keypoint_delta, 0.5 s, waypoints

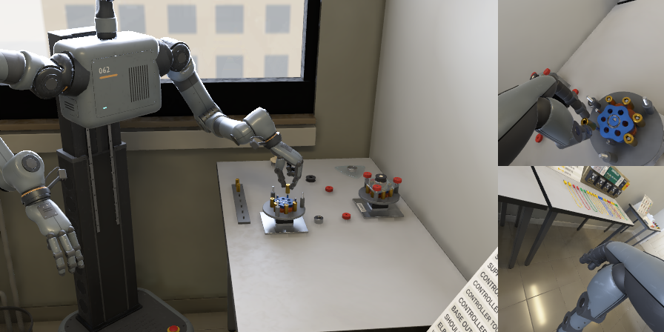R -430 725 1123, 0 100 0, 71 0 -71, 96, tips 17 -13 122, 29 106 123, 6 107 125, -18 107 121. L 137 758 1602, 0 100 1, -98 0 22, 2, tips 17 -32 124, 24 -57 125, 6 -44 69, -13 -42 62. Base. Camera 883, 1 40 92, 100 -1 0

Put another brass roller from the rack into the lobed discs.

R500500500t500500500i500500500 L500511499505501501496501503t501496499i500504499m500500500r500500500 B500500500
